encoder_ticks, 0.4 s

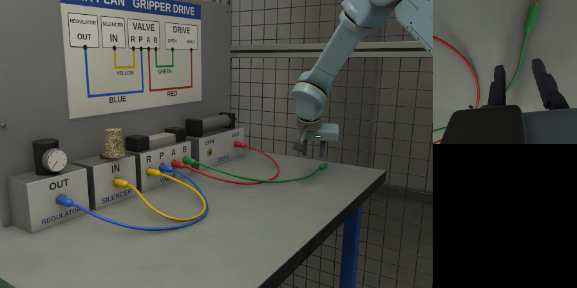R joints 30 42 1 97 -46 28 64, 571 -340 68, 19 -39 -90, -92 -39 -3, 34. Torso joints 536. Base. Camera 140 681 324, 58 -79 -21, -81 -59 0
2385,2531,2057,3147,1529,2369,2779,34,536,0,0,2048

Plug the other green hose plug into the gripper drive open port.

2409,2566,2033,3098,1547,2400,2780,34,536,0,0,2048
